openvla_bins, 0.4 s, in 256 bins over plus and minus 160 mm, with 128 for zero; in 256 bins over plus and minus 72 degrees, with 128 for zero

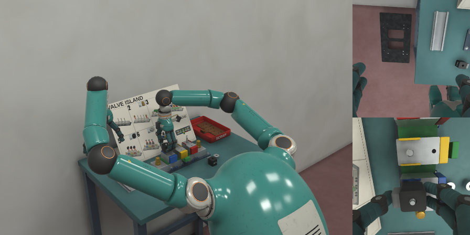R -46 129 1803, 2 90 43, 61 33 -72, 40, tips 0 -32 145, 12 25 146, -12 25 147. L -270 101 1514, 3 90 44, 79 -29 54, 126, tips 0 75 145, 12 -74 147, -12 -74 147. Base. Camera 1007, -3 -90 -44

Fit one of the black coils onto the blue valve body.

128 132 130 128 128 128 50 128 128 128 128 128 128 128 128 128 128 128 128 128 128 128 255 128 128 128 128 128 128 128 128 128 128 128 128
